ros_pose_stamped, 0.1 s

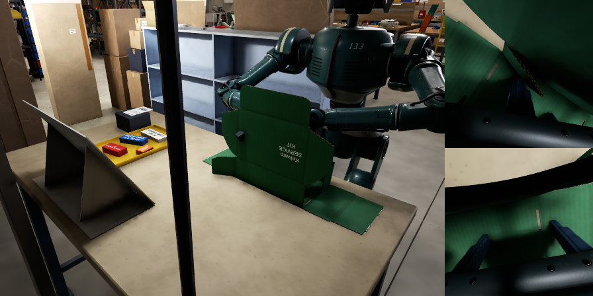R 473 -73 16, 16 0 -99, 2 -100 0, 104. L 496 86 33, 35 -1 -94, 35 -93 14, 0. Base. Camera 1195 443 527, -66 -61 -43, -67 74 -1
right_pose: {position: {x: 0.4730, y: -0.0726, z: 0.0161}, orientation: {x: -0.997, y: -0.008, z: -0.081, w: 0.001}}
right_gripper: {position: 0.1041}
left_pose: {position: {x: 0.4964, y: 0.0859, z: 0.0325}, orientation: {x: 0.966, y: 0.187, z: 0.172, w: 0.041}}
left_gripper: {position: 0.0000}
base: {forward: 0.0000, left: 0.0000, turn_left: 0.000}

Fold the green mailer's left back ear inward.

right_pose: {position: {x: 0.4697, y: -0.0753, z: 0.0021}, orientation: {x: -0.997, y: -0.014, z: -0.073, w: -0.005}}
right_gripper: {position: 0.1044}
left_pose: {position: {x: 0.5064, y: 0.0808, z: 0.0305}, orientation: {x: 0.962, y: 0.209, z: 0.171, w: 0.045}}
base: {forward: -0.0001, left: 0.0000, turn_left: 0.000}
